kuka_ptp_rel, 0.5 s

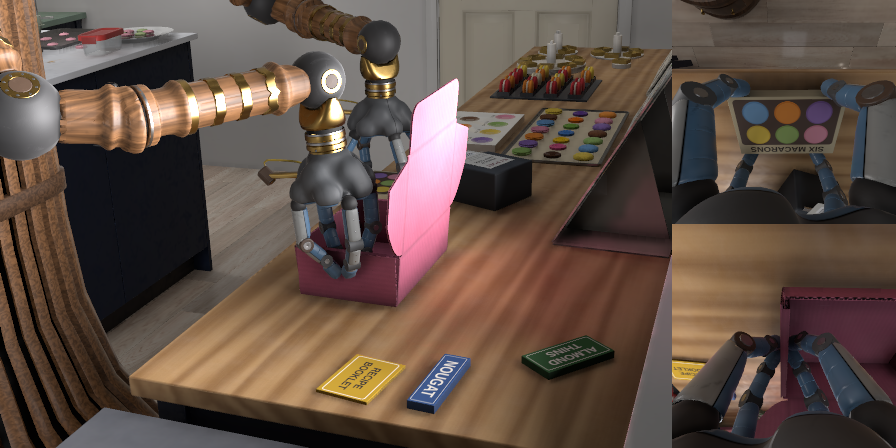R joints 36 57 -90 93 52 -88 12, 700 -102 859, 11 -1 -99, 71 70 7, 12, tips 0 -16 179, 16 1 179, 2 15 179, -15 -2 178. L joints 72 60 -103 105 58 -86 -7, 586 371 831, 0 0 -100, -71 71 0, 139, tips 0 80 179, 77 2 179, -2 -79 179, -78 -2 179. Torso joints 418. Base. Camera 1238 -1340 1411, -38 86 -34, 92 39 -5

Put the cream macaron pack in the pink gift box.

R: PTP_REL {A1 0.26, A2 1.20, A3 -0.02, A4 1.30, A5 1.17, A6 -0.68, A7 0.82}
R: GRIP(24.8)
R: SET_thumb({thumb_x 0.0, thumb_y -11.1, thumb_z 1.4})
R: SET_index({index_x 13.2, index_y 3.0, index_z 2.5})
R: SET_middle({middle_x 1.2, middle_y 14.8, middle_z 2.2})
R: SET_ring({ring_x -11.5, ring_y -3.0, ring_z 1.3})
L: PTP_REL {A1 -0.86, A2 3.08, A3 3.90, A4 4.61, A5 4.01, A6 -4.43, A7 2.90}
L: GRIP(124.3)
L: SET_index({index_x -0.1, index_y -1.0, index_z 0.0})
L: SET_middle({middle_x 2.5, middle_y 0.3, middle_z 0.1})
L: SET_ring({ring_x 0.0, ring_y 2.5, ring_z 0.0})
